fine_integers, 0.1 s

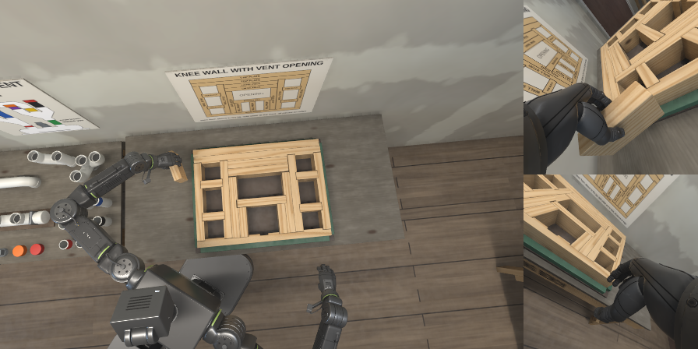R 384 -424 250, 0 0 -100, 88 48 0, 48, tips 13 9 104, 18 69 106, 4 70 105, -11 70 102, -23 72 92. L 471 371 189, 5 -2 -100, -76 65 -5, 32, tips 13 -17 104, 18 -61 105, 3 -61 105, -10 -61 103, -23 -60 92. Base. Camera 420 -136 1460, 17 11 -98, 51 -86 0
38433,-42443,25009,-15949,-27041,-23,4838,1296,850,10416,1790,6944,10560,365,6951,10533,-1082,6990,10225,-2274,7214,9186,47115,37139,18886,-13052,28174,-528,3181,1283,-1698,10429,1752,-6147,10544,328,-6130,10514,-1014,-6077,10252,-2298,-5976,9155,0,0,0

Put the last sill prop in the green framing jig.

38427,-42462,25004,-15950,-27045,-33,4818,1294,873,10415,1790,7008,10556,366,6943,10534,-1085,6994,10222,-2276,7210,9188,46804,30183,19072,-12396,28358,-853,1723,1251,-5322,8934,1717,-4045,9908,336,-5005,10153,-967,-5537,10136,-2273,-5747,9160,-2,-2,-3
